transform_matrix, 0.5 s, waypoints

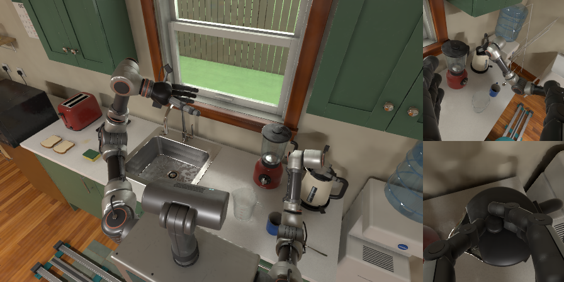R 787 -307 240, 63 -23 -75, -25 -96 9, 19, tips 0 -17 144, 23 3 144, 0 19 147, -23 95 135. L 442 184 680, 46 -79 -40, -82 -56 16, 126, tips 0 76 145, 23 -74 147, 0 -74 147, -23 -74 147. Base. Camera -165 -188 1128, 67 34 -66, 44 -90 -1
right matrix: 0.739 -0.250 0.625 0.787 -0.130 -0.964 -0.231 -0.307 0.660 0.090 -0.745 0.240; gripper: 0.019; thumb: 0.000 -0.017 0.144; index: 0.023 0.003 0.144; middle: 0.000 0.019 0.147; ring: -0.023 0.095 0.135
left matrix: 0.350 -0.816 0.461 0.442 -0.255 -0.556 -0.791 0.184 0.901 0.159 -0.403 0.680; gripper: 0.126; thumb: 0.000 0.076 0.145; index: 0.023 -0.074 0.147; middle: 0.000 -0.074 0.147; ring: -0.023 -0.074 0.147
base: 0.000 0.000 0.000

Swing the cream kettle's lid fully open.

right matrix: 0.704 -0.248 0.666 0.787 -0.299 -0.954 -0.039 -0.320 0.645 -0.171 -0.745 0.263; gripper: 0.003; thumb: 0.000 -0.011 0.143; index: 0.023 0.002 0.144; middle: 0.000 0.012 0.145; ring: -0.023 0.082 0.143
left matrix: 0.350 -0.816 0.461 0.441 -0.256 -0.556 -0.791 0.183 0.901 0.159 -0.403 0.680
